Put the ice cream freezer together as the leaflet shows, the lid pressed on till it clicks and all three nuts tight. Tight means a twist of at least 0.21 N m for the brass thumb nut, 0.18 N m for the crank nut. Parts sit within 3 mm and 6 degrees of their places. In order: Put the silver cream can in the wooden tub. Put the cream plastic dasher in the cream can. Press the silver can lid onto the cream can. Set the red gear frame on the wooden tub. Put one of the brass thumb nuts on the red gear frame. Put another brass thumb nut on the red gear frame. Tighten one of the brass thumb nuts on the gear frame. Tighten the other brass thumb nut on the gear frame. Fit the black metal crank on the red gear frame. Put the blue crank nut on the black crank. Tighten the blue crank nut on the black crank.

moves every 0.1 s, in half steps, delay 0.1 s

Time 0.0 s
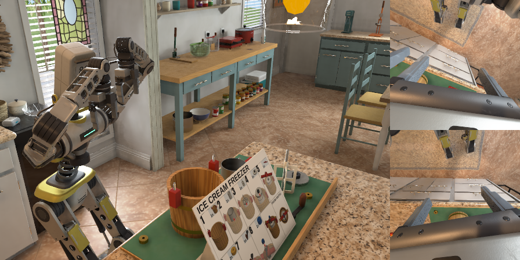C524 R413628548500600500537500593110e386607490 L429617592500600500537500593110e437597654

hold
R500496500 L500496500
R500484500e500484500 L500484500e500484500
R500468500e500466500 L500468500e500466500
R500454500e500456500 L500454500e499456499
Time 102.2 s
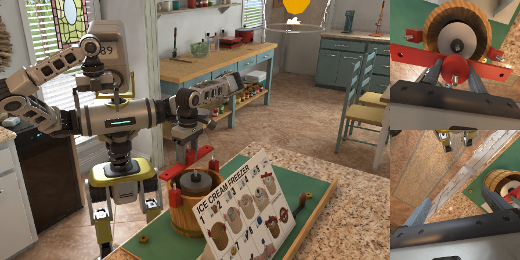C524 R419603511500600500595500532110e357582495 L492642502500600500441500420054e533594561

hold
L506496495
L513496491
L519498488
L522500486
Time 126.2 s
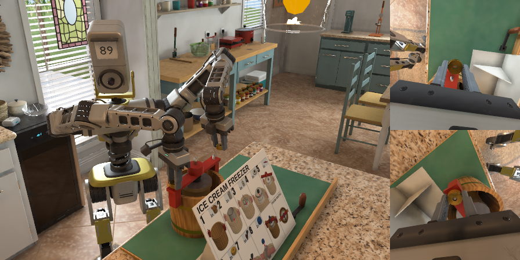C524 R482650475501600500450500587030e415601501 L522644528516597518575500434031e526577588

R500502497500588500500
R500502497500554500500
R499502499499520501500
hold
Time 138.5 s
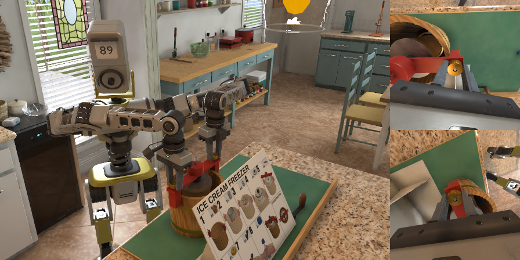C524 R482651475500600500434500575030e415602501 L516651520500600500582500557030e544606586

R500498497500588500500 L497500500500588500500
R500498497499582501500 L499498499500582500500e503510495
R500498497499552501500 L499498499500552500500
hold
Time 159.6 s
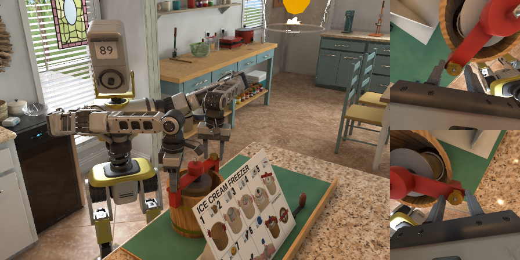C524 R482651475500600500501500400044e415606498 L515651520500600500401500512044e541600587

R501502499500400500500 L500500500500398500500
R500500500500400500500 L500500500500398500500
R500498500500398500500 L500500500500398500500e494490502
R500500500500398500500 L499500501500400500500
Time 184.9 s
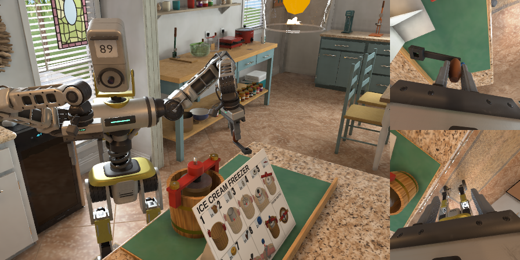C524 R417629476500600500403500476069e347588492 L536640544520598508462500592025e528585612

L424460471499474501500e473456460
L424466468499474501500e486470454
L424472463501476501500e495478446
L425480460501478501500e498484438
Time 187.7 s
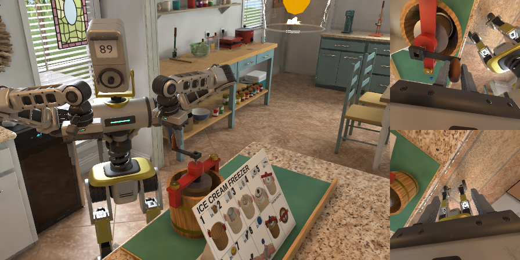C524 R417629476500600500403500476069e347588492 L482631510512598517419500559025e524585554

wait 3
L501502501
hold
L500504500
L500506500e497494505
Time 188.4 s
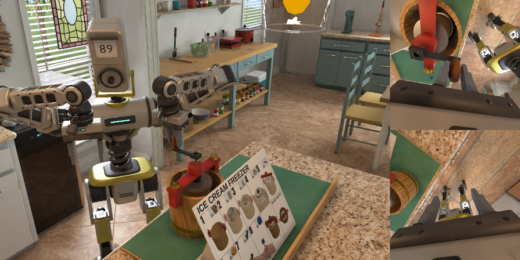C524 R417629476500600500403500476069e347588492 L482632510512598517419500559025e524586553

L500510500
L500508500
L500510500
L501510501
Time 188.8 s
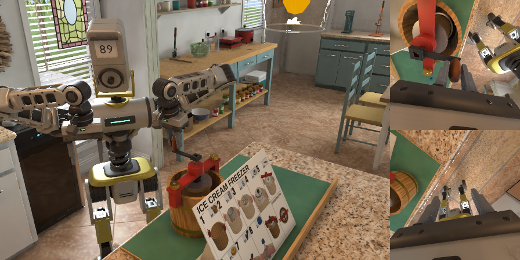C524 R417629476500600500403500476069e347588492 L482633510512598517419500559025e524585554

L501508501
L499504501
hold
hold
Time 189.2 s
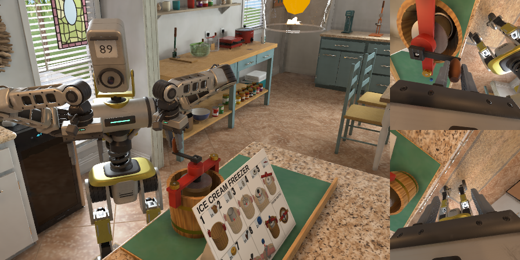C524 R417629476500600500403500476069e347588492 L482635510513598517419500559025e524585554

hold
L500502500
L501504499
L501506499
L501508499
L501510499
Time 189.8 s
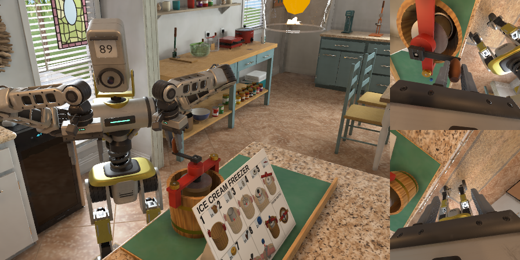C524 R416629476501600500403500476069e347588492 L482635510513598516419501559025e524585554

L501510499
hold
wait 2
L503504497
L503502497
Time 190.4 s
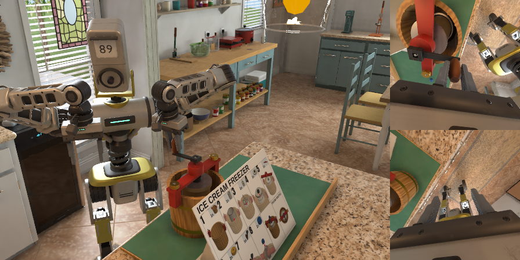C524 R416629476501600500403500476069e347588492 L481636511513598516419501559025e524585554

L503500497
hold
L500500497
hold
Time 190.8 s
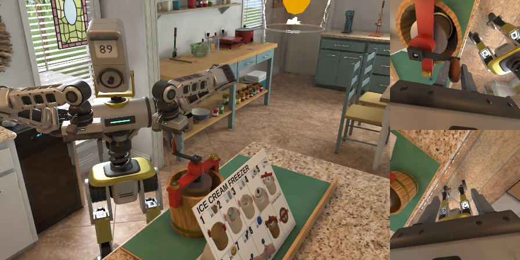C524 R417629476500600500403500476069e347588492 L481635510512598517419500559025e524585554

hold
L501502499
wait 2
L500500497501500501500
L500498497501500504500
L499498499501500504500
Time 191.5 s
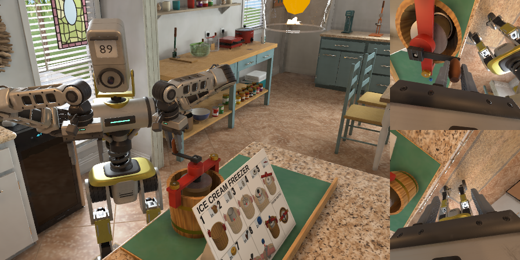C524 R417629476500600500403500476069e347588492 L481635510512598518419499559025e524585554

hold
L499502499501502501500
hold
L500506500501500501500
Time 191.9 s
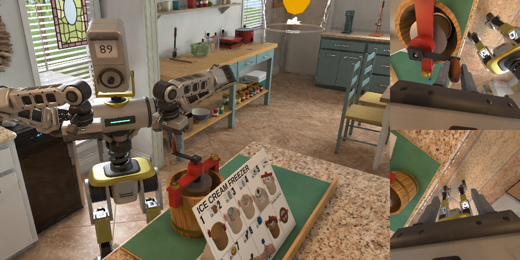C524 R417629476500600500403500476069e347588492 L481635510511598518419498559025e524586554

hold
L500506500
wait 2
L500502500
L500500500
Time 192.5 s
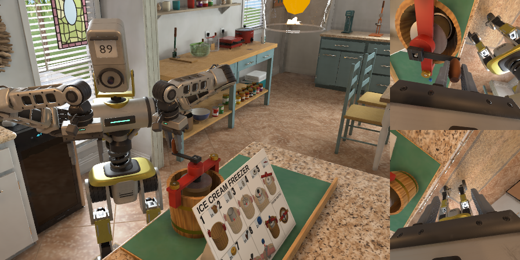C524 R417629476500600500403500476069e347588492 L481635510512598518419499559025e524585553

L500498500
L500498500
L500498500
hold
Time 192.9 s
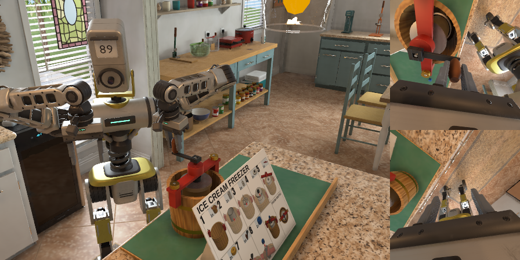C524 R417629476500600500403500476069e347588492 L481635510510598518419497559025e524586553

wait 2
L500500503
hold
L499500501
hold
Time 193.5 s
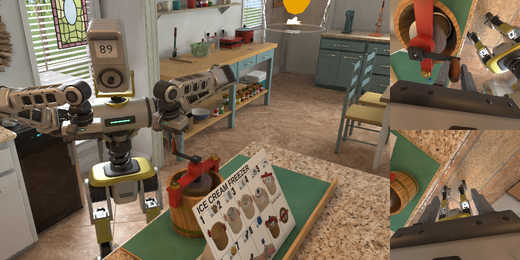C524 R417629476500600500403500476069e347588492 L481635510510598519419497559025e524586554

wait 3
L500502500
hold
L501502501
L500504500
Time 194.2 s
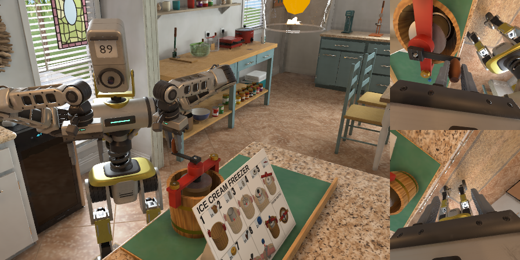C524 R417629476500600500403500476069e347588492 L481635510510598519419497559025e524586554

hold
L500502500
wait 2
L500502500
L500506500
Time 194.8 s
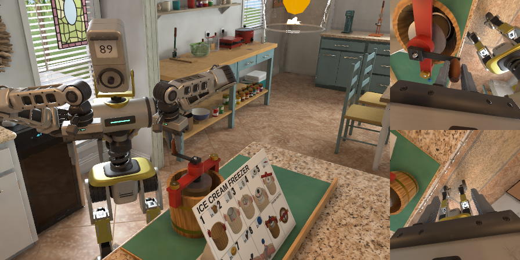C524 R417629476500600500403500476069e347588492 L481636510510598519419497559025e524586554

L500508500
L500506500
L500506500
L500506500
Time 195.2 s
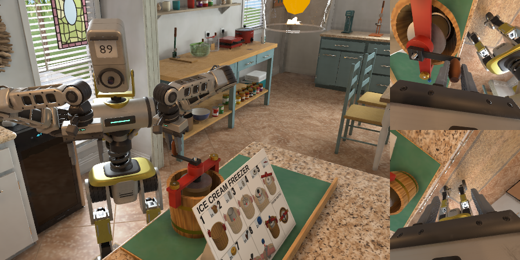C524 R417629476500600500403500476069e347588492 L481637510510598519419497559025e524586553

L500506500
L500506500
hold
hold
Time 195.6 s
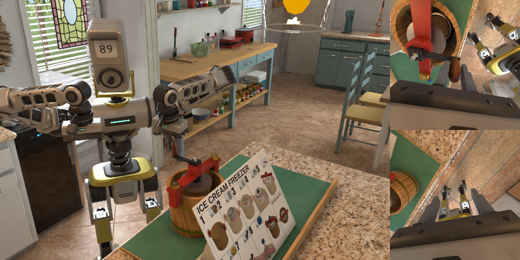C524 R417629476500600500403500476069e347588492 L481638510511598518419498559025e524586553

L500502500501500501514
L500500500501500501519
hold
L501498501
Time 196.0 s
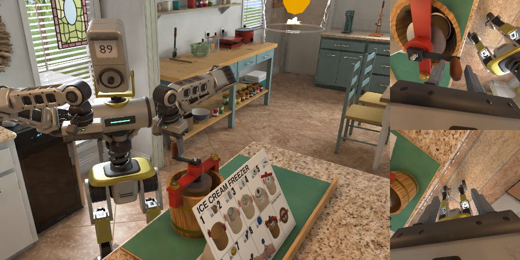C524 R417629476500600500403500476069e347588492 L481638510511598518419498559044e524586553

hold
hold
hold
L510496515499498501500
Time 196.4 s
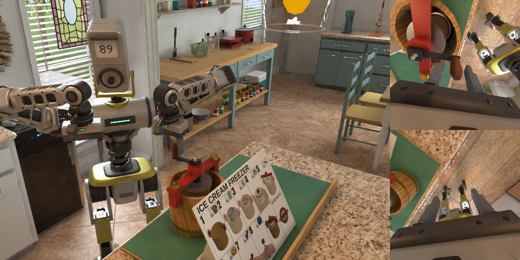C524 R417629476500600500403500476069e347588492 L481638510510598519419497559044e524586553

L525492531496494501500
L541492549494488500500e540512558
L553492560494484500504
L560498565493478501500
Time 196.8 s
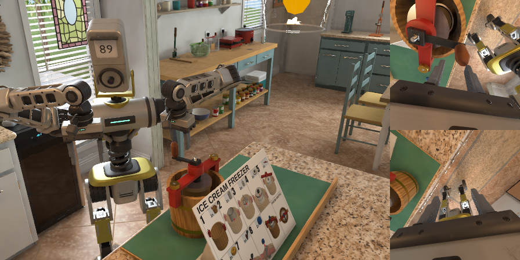C524 R417629476501600500403501476069e347588492 L486637517509598516416499555044e529587561

L563504565491472502500e542526602
L564510561490468504500
L566514556489466502500
L570518555490466501500
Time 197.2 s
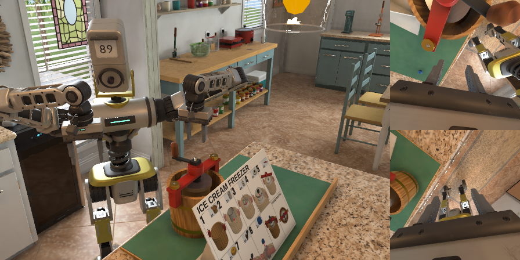C524 R417629476501600500403501476069e347588492 L501638532504599510406500534048e539594582

L566518551491470502500
L542510532496482501500
Le497502521
Le491474514
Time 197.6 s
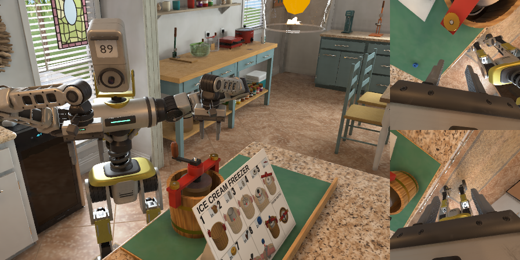C524 R417629476500600500403500476069e347588492 L513641541501600504401500517048e544609598

L499500499e489472512
Le488472513
Le486470515
Le485466516
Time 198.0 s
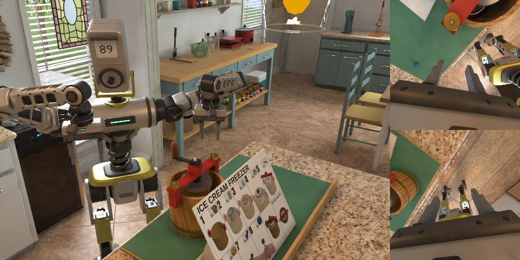C524 R417629476500600500403500476069e347588492 L512641541502600505402501517048e542604601

Le481462517
Le478460517
Le472458517
Le469454517
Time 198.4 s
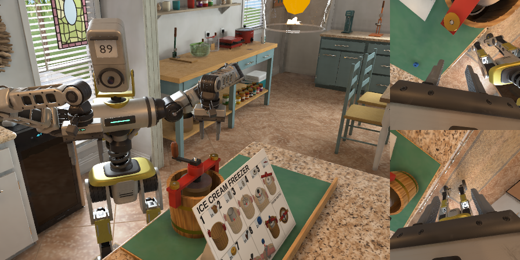C524 R417629476500600500403500476069e347588492 L512641541502600505402501517048e538596604

Le464450516
L508502506499494501505e469464522
L534510526494482502500
L557520543491472502497e514564567
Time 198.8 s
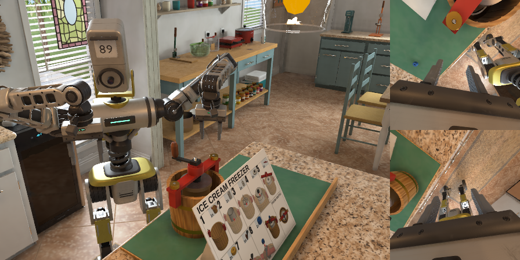C524 R416629476501600500403501476069e347588492 L514641542501600504401501514053e531586608

L568534547493468501500
L567542545497466500500e491542559
L565548544501464499500
L568550544501464499500
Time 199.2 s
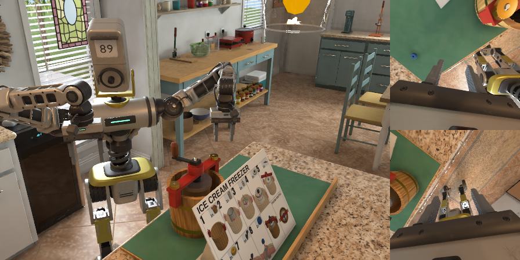C524 R417630476500600500403500476069e347588492 L528649552499600500401499489049e532599622

L568552544501466499500
L566552541500466497500
L563552538500464497500
L561552539501464499500
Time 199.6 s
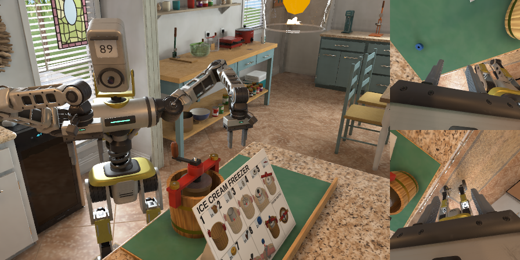C524 R417629476501600500403501476069e347588492 L542661561499600500407499463049e526598630

L563554541501466499500
L564556539500466500500
L563558538500464500500
L562558536500466497500
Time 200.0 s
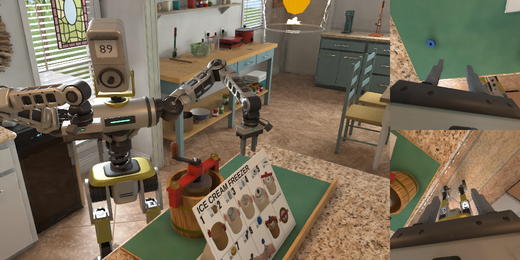C524 R417629476501600500403501476069e347588492 L556673569499600500420499440049e525598631

L557560535500470497500
L553560533500474500500
L544556528500478500500
L531550520501484499500
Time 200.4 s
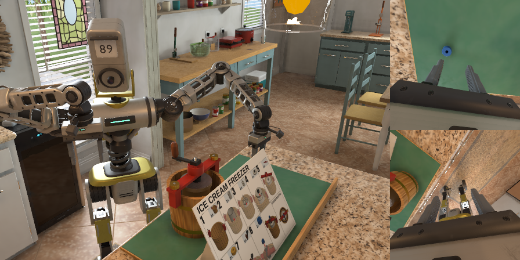C524 R417629476501600500403501476069e347588492 L568686577499600500435499424049e528601629

L520536514500490497500
L514522509499494499500
L505510506500496500500
hold
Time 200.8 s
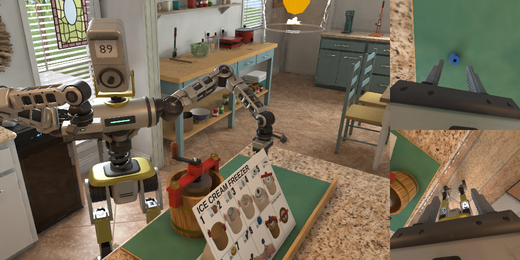C524 R417629476500600500403500476069e347588492 L573693580500600499441499419049e531603627

hold
L499508499500500500503
L499518499500500500495
L500528500
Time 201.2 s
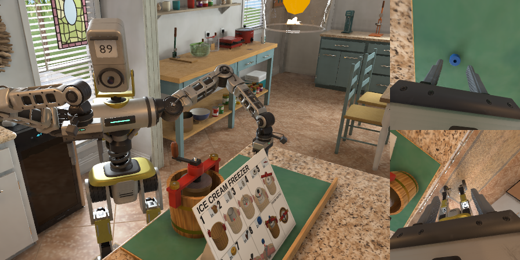C524 R417629476500600500403500476069e347588492 L572694580500600500441499419052e531604627

L500532500500500500497
L499530499
L500526500
L501520499
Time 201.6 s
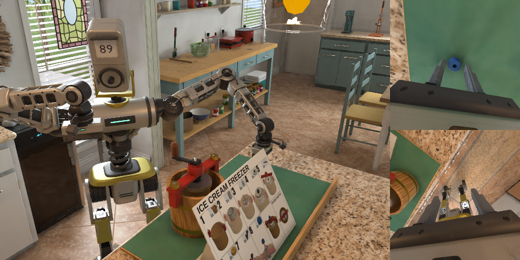C524 R417629476500600500403500476069e347588492 L572701579499600500441499419041e533606625

L501512499
L500506500
L500502500500500500503
hold
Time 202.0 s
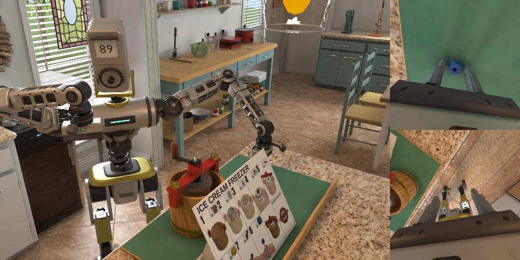C524 R417629476500600500403500476069e347588492 L572703579499600500441499419041e534607624

L500500500500500500460
L500500500500500500460
L499500501500500500460
hold
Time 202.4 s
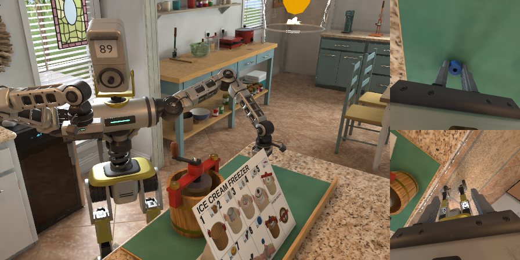C524 R417629476500600500403500476069e347588492 L572703579499600500441499419027e534607624

hold
hold
L499480499500496500500
L496458496500490500500
L487438488500482500500e482480516
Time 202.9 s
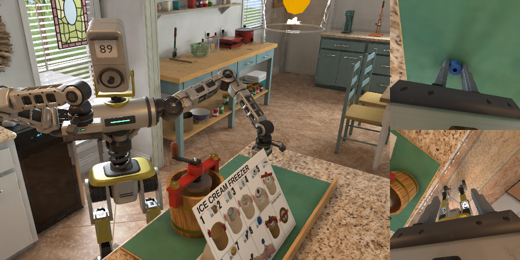C524 R417629476500600500403500476069e347588492 L572702579499600500442499418027e534606625

L476426479500478500500
L467424468500474500500
L460426461500470500500
L455432455500468500500
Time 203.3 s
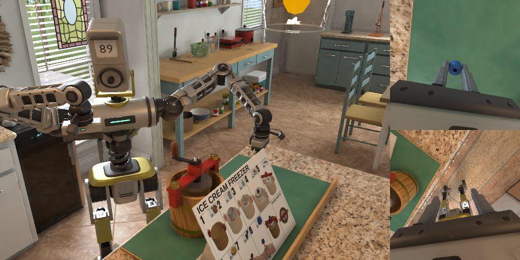C524 R417629476500600500403500476069e347588492 L567687575500600500456500410027e529601628

L452438452501468501500
L451442450500468503500
L451442450499470501500
L448440450500470500500e504492489
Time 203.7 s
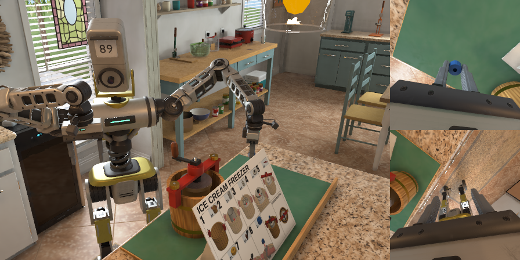C524 R417629476500600500403500476069e347588492 L557672564500600500479500402027e527596627

L448436450500468500500
L448436447499468501500
L448438447500468503500
L448442447500468503500
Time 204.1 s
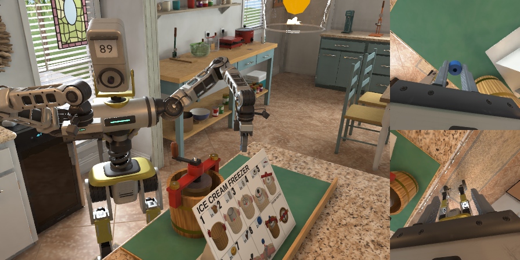C524 R417629476500600500403500476069e347588492 L546659553501600500502500400027e528593623

L447444446499468501500
L445446444500468500500
L445450441500466500500
L443458436499466501500
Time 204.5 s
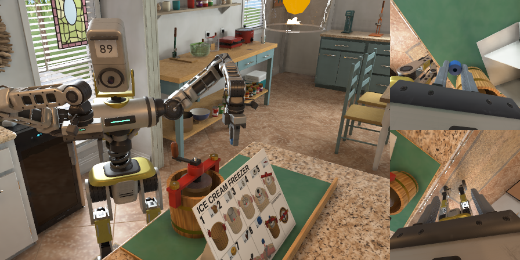C524 R417629476500600500403500476069e347588492 L534646542500600500526500403027e529587614

L442464431497466500500e474448435
L442472428499466501500e489468430
L442478428499464501500e503486428
L443486430499466501500e504496427
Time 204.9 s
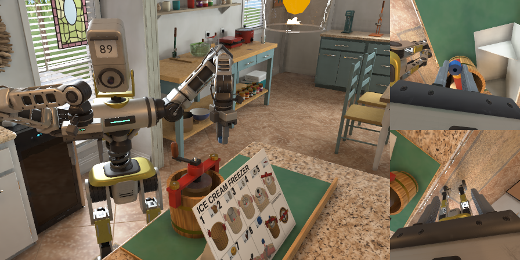C524 R417629476500600500403500476069e347588492 L521638527500600501550500413027e525576599

L443492430497468500500e502500426
L450498435497472500500e496498429
L460500442499478501500e491496439
L470500457499484501500e494500454
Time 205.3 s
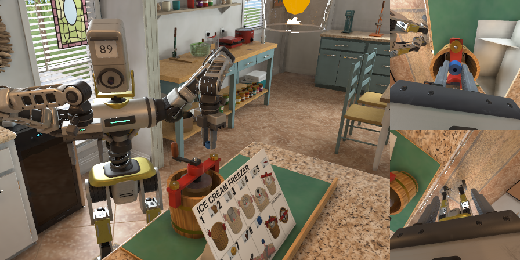C524 R417629476500600500403500476069e347588492 L509636513501600500569500428027e525575583

L480498472497488500500
L491498487
L497498497500498500500
L500500500
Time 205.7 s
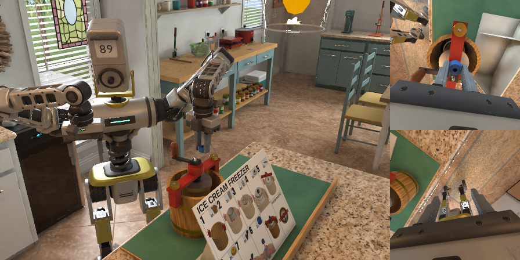C524 R417629476500600500403500476069e347588492 L505636506500600499575500434027e523575576

hold
hold
hold
L498498494e506506495
L494496490
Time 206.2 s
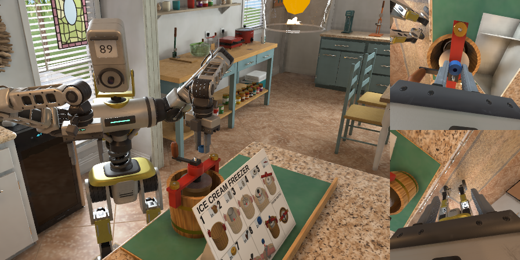C524 R417629476500600500403500476069e347588492 L505636506500600500575500434027e523574576

L491496484e503508482
L487498479
L483500478e499506474
L483498478
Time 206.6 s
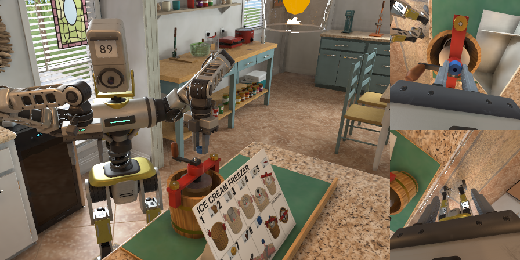C524 R417629476500600500403500476069e347588492 L503635503500600500575500434027e523576572

L486500481e499506477
L487500482
L491500487
L495500491
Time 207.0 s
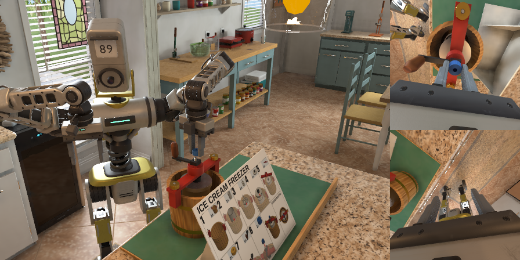C524 R417629476500600500403500476069e347588492 L499635498500600500576500434027e523577567

hold
hold
hold
L501500499e506506498
L500502497
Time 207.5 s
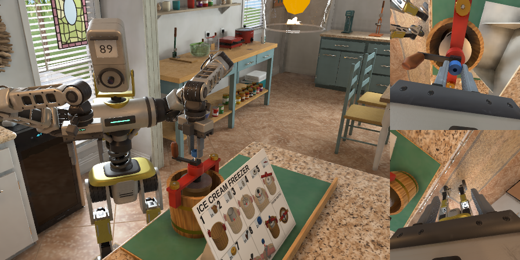C524 R417629476500600500403500476069e347588492 L499635497500600500575500434027e522576566

L500504497
L500506500
L500506500
L500506500
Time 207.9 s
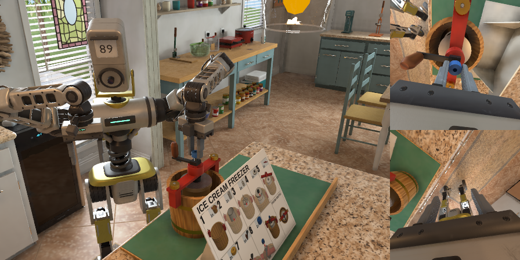C524 R417629476500600500403500476069e347588492 L499636497500600500575500434027e523577565

L500508500
L500508500
L501506499
L501504499
